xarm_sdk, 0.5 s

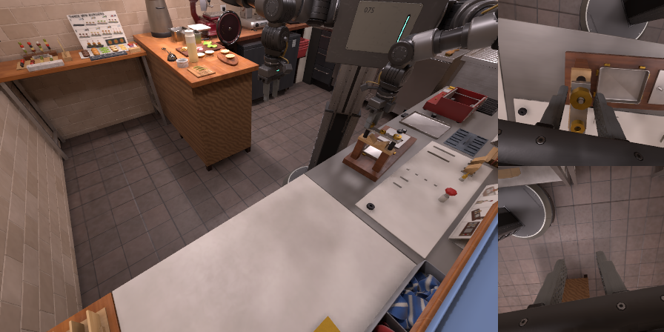R 432 -350 1183, 0 0 -100, 89 -45 0, 42. L 338 72 1086, 0 0 -100, -77 63 0, 37. Base. Camera 1214 -164 1580, -66 -24 -71, -34 94 0
right.set_servo_cartesian([431.8, -350.3, 1182.6, 180.0, -0.2, 63.5])
right.set_gripper_position(321)
left.set_servo_cartesian([337.6, 71.9, 1086.1, 180.0, 0.1, -129.2])
left.set_gripper_position(282)
base.move(0.0, 0.0, 0.0)

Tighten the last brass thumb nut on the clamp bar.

right.set_servo_cartesian([431.8, -350.4, 1182.1, 180.0, -0.2, 63.5])
left.set_servo_cartesian([337.2, 72.4, 1085.8, 180.0, 0.1, -62.3])
base.move(0.1, 0.0, 0.0)
